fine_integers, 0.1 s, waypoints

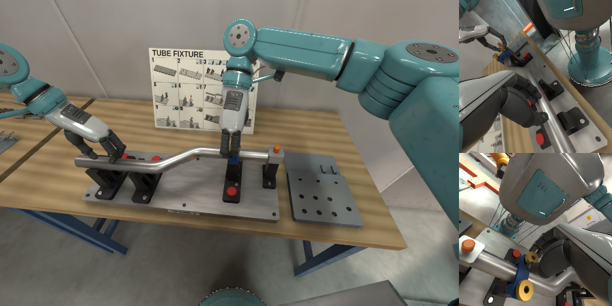R 445 -77 1027, 1 -1 -100, -89 46 -1, 19, tips 12 33 124, 22 67 125, 4 67 125. L 486 250 1009, 4 17 -98, 19 97 17, 30, tips 15 -24 125, 24 -69 125, 6 -69 125. Base. Camera 153 -14 1338, 66 -11 -74, -17 -99 0
44509,-7741,102666,16349,-26801,209,1869,1211,3320,12353,2192,6713,12502,396,6666,12521,48644,24998,100892,2985,30955,2696,2990,1539,-2426,12469,2379,-6932,12513,596,-6902,12522,0,0,0

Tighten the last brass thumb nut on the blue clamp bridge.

44701,-7587,102665,15615,-27301,103,416,1951,6107,11159,2065,4756,11815,423,5641,12200,48768,25072,100461,2863,31005,2627,3237,1542,-2437,12469,2377,-7301,12585,629,-7070,12628,14,90,-4
